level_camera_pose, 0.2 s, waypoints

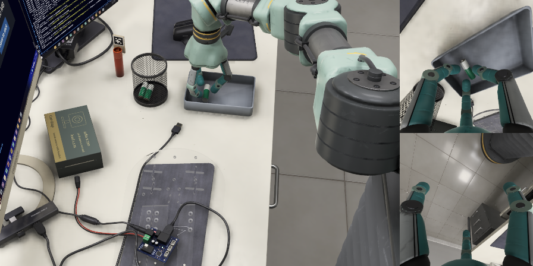R 686 670 873, 0 100 0, -99 0 12, 142, tips 0 -82 147, 71 41 147, -71 41 147. L 33 938 999, 0 100 0, 99 0 -10, 28, tips 0 21 146, 19 -11 146, -19 -11 146. Camera 1708, 2 74 67, 100 -2 0
R672668468500600500401500512142t500500500i500500500m500500500 L508734500500600500599500490028t500500500i500500500m500500500

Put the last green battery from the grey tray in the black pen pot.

L508738500500600500599500489028i500499500
